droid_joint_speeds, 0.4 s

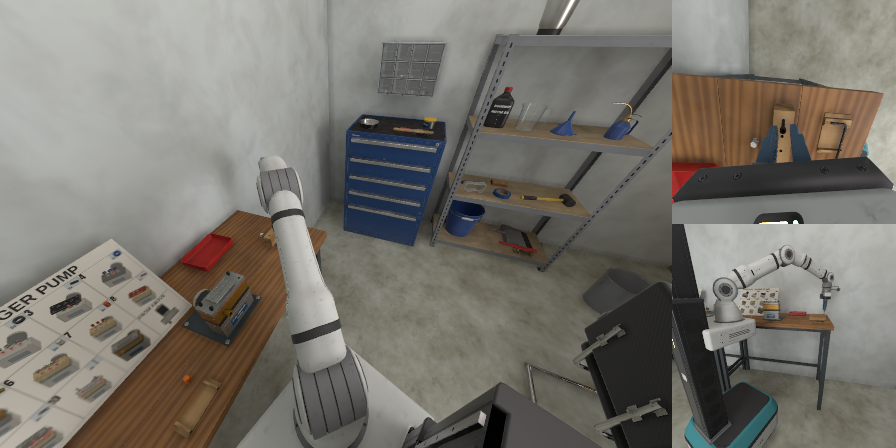R joints 31 56 55 0 69 29, 667 -365 894, -1 1 -100, -87 -50 0, 17. Torso joints 455. Base. Head -51 40. Camera -22 84 1496, 48 -59 -64, -77 -63 0

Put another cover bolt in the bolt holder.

[-0.09, -0.41, 0.46, 0.00, -0.05, 0.24, 0.85, 0.000, 0.000, 0.000, 0.000, 0.00, 0.00]
